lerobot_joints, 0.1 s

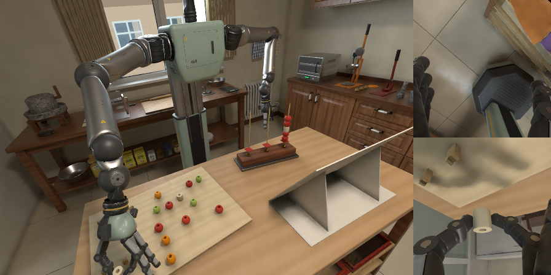R joints 81 58 -115 59 -33 -10 40, 659 -637 923, 46 -31 -84, 56 83 0, 20, tips 0 -19 145, 23 90 140, 0 18 146, -23 88 140. L joints 61 93 -131 122 -12 -30 -146, 207 439 811, 17 2 -99, 49 -87 7, 126, tips 0 76 145, 23 -74 147, 0 -74 147, -23 -74 147. Torso joints 856. Base. Camera 1011 -546 1431, -75 44 -50, 55 83 -9
{"right_j1.pos": 80.8, "right_j2.pos": 58.3, "right_j3.pos": -115.5, "right_j4.pos": 59.4, "right_j5.pos": -32.8, "right_j6.pos": -9.8, "right_j7.pos": 40.0, "right_grip.pos": 16, "right_thumb_x.pos": 0.0, "right_thumb_y.pos": -19.4, "right_thumb_z.pos": 144.9, "right_index_x.pos": 23.0, "right_index_y.pos": 89.5, "right_index_z.pos": 139.6, "right_middle_x.pos": 0.0, "right_middle_y.pos": 18.0, "right_middle_z.pos": 146.4, "right_ring_x.pos": -23.0, "right_ring_y.pos": 87.5, "right_ring_z.pos": 139.7, "left_j1.pos": 60.6, "left_j2.pos": 93.0, "left_j3.pos": -130.7, "left_j4.pos": 121.6, "left_j5.pos": -11.8, "left_j6.pos": -30.1, "left_j7.pos": -146.3, "left_grip.pos": 100, "left_thumb_x.pos": 0.0, "left_thumb_y.pos": 75.7, "left_thumb_z.pos": 144.9, "left_index_x.pos": 23.0, "left_index_y.pos": -74.1, "left_index_z.pos": 146.5, "left_middle_x.pos": 0.0, "left_middle_y.pos": -74.1, "left_middle_z.pos": 146.5, "left_ring_x.pos": -23.0, "left_ring_y.pos": -74.1, "left_ring_z.pos": 146.5, "t1.pos": 856.5, "forward.pos": 0.0, "left.pos": 0.0, "turn_left.pos": 0.0}

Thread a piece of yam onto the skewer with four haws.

{"right_j1.pos": 86.3, "right_j2.pos": 61.8, "right_j3.pos": -116.5, "right_j4.pos": 72.5, "right_j5.pos": -36.6, "right_j6.pos": -15.9, "right_j7.pos": 42.1, "right_grip.pos": 4, "right_thumb_x.pos": 0.0, "right_thumb_y.pos": -16.5, "right_thumb_z.pos": 143.9, "right_index_x.pos": 23.0, "right_index_y.pos": 92.8, "right_index_z.pos": 137.0, "right_middle_x.pos": 0.0, "right_middle_y.pos": 12.2, "right_middle_z.pos": 144.7, "right_ring_x.pos": -23.0, "right_ring_y.pos": 87.7, "right_ring_z.pos": 139.4, "left_j1.pos": 60.6, "left_j2.pos": 92.7, "left_j3.pos": -130.8, "left_j4.pos": 121.4, "left_j5.pos": -11.7, "left_j6.pos": -30.1, "left_j7.pos": -146.2, "left_grip.pos": 100, "left_thumb_x.pos": 0.0, "left_thumb_y.pos": 75.7, "left_thumb_z.pos": 144.9, "left_index_x.pos": 23.0, "left_index_y.pos": -74.1, "left_index_z.pos": 146.5, "left_middle_x.pos": 0.0, "left_middle_y.pos": -74.1, "left_middle_z.pos": 146.5, "left_ring_x.pos": -23.0, "left_ring_y.pos": -74.1, "left_ring_z.pos": 146.5, "t1.pos": 857.7, "forward.pos": 0.0, "left.pos": 0.0, "turn_left.pos": 0.0}
